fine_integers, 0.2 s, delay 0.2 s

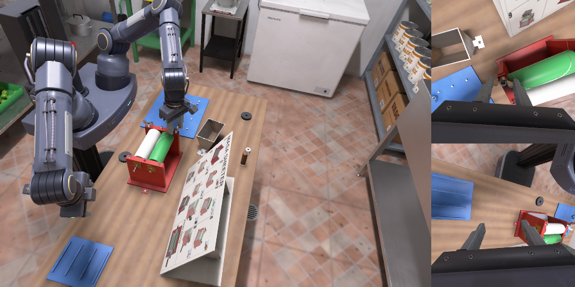R 355 -492 205, -15 40 -91, -31 85 42, 72. L 463 -93 159, 0 0 -100, -45 -90 0, 39. Base. Camera 766 -819 933, -13 67 -73, 96 27 8
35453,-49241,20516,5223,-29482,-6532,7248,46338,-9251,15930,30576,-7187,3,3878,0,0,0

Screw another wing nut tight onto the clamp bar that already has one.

35437,-49235,20521,5223,-29483,-6526,7248,46266,-9222,15949,29901,-9635,-19,2779,-2,2,0
